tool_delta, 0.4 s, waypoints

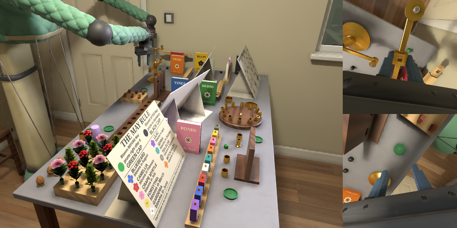R -185 544 1748, -5 99 13, -90 1 -44, 51. L -159 538 2182, 0 100 0, 7 0 100, 28. Base. Camera 750, 0 47 88, 100 0 0

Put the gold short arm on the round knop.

R581573480499515491500 L501499496500500500491 B500500500
